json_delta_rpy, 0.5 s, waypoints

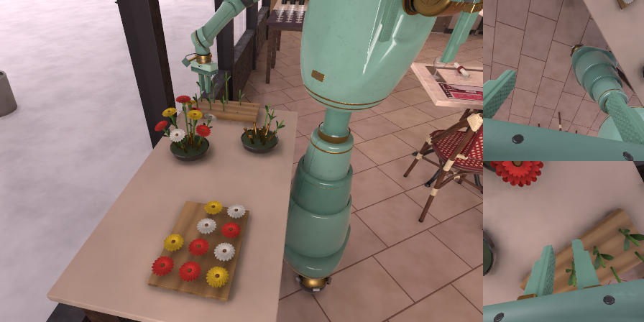R 380 -420 993, 4 3 -100, 40 -92 -1, 22. L 312 386 1394, 0 0 -100, 0 -100 0, 110. Base. Camera 817 685 1551, -38 -68 -63, -87 49 0

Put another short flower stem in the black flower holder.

{"right": {"position": {"x": 1.4, "y": -126.1, "z": -52.7}, "rotation": {"roll": -2.0, "pitch": 1.9, "yaw": 4.0}}, "left": {"position": {"x": 0.2, "y": -0.1, "z": -0.1}}}
